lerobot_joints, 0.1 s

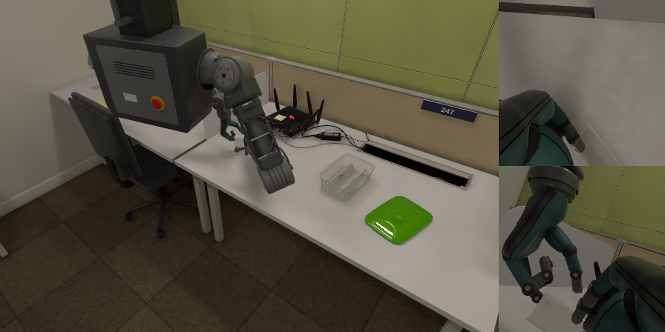R joints -19 33 -30 106 -20 -3 52, 397 -99 86, 38 44 -81, 80 28 53, 48, tips 10 -2 124, 21 61 125, 4 61 125, -9 33 67. L joints 62 20 -104 93 -124 60 22, 440 -38 92, 36 -64 -68, 32 -60 74, 22, tips 15 -21 124, 15 -72 125, 7 -44 74, -10 -40 66. Torso joints 466. Base. Camera -755 -685 955, 71 35 -61, 42 -91 -4
{"right_j1.pos": -18.9, "right_j2.pos": 32.7, "right_j3.pos": -30.1, "right_j4.pos": 106.5, "right_j5.pos": -19.7, "right_j6.pos": -3.1, "right_j7.pos": 52.4, "right_grip.pos": 50, "right_thumb_x.pos": 10.2, "right_thumb_y.pos": -2.0, "right_thumb_z.pos": 124.3, "right_index_x.pos": 21.0, "right_index_y.pos": 60.7, "right_index_z.pos": 125.2, "right_middle_x.pos": 4.2, "right_middle_y.pos": 60.8, "right_middle_z.pos": 125.1, "right_ring_x.pos": -8.9, "right_ring_y.pos": 33.1, "right_ring_z.pos": 66.6, "left_j1.pos": 62.2, "left_j2.pos": 20.5, "left_j3.pos": -104.0, "left_j4.pos": 93.2, "left_j5.pos": -123.8, "left_j6.pos": 60.3, "left_j7.pos": 21.9, "left_grip.pos": 22, "left_thumb_x.pos": 15.0, "left_thumb_y.pos": -21.4, "left_thumb_z.pos": 124.2, "left_index_x.pos": 14.7, "left_index_y.pos": -72.0, "left_index_z.pos": 125.1, "left_middle_x.pos": 6.6, "left_middle_y.pos": -43.9, "left_middle_z.pos": 74.4, "left_ring_x.pos": -10.0, "left_ring_y.pos": -40.4, "left_ring_z.pos": 65.9, "t1.pos": 466.4, "forward.pos": 0.0, "left.pos": 0.0, "turn_left.pos": 0.0}

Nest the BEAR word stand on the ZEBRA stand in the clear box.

{"right_j1.pos": -16.6, "right_j2.pos": 33.1, "right_j3.pos": -31.0, "right_j4.pos": 105.1, "right_j5.pos": -18.8, "right_j6.pos": -3.3, "right_j7.pos": 52.8, "right_grip.pos": 50, "right_thumb_x.pos": 10.2, "right_thumb_y.pos": -2.1, "right_thumb_z.pos": 124.3, "right_index_x.pos": 20.3, "right_index_y.pos": 60.3, "right_index_z.pos": 125.3, "right_middle_x.pos": 4.2, "right_middle_y.pos": 60.9, "right_middle_z.pos": 125.2, "right_ring_x.pos": -8.9, "right_ring_y.pos": 33.0, "right_ring_z.pos": 66.6, "left_j1.pos": 62.2, "left_j2.pos": 20.4, "left_j3.pos": -103.9, "left_j4.pos": 93.1, "left_j5.pos": -123.7, "left_j6.pos": 60.3, "left_j7.pos": 21.8, "left_grip.pos": 22, "left_thumb_x.pos": 15.1, "left_thumb_y.pos": -21.5, "left_thumb_z.pos": 124.2, "left_index_x.pos": 14.5, "left_index_y.pos": -71.7, "left_index_z.pos": 125.1, "left_middle_x.pos": 6.6, "left_middle_y.pos": -44.0, "left_middle_z.pos": 74.4, "left_ring_x.pos": -10.0, "left_ring_y.pos": -39.6, "left_ring_z.pos": 65.4, "t1.pos": 466.4, "forward.pos": 0.0, "left.pos": 0.0, "turn_left.pos": 0.0}
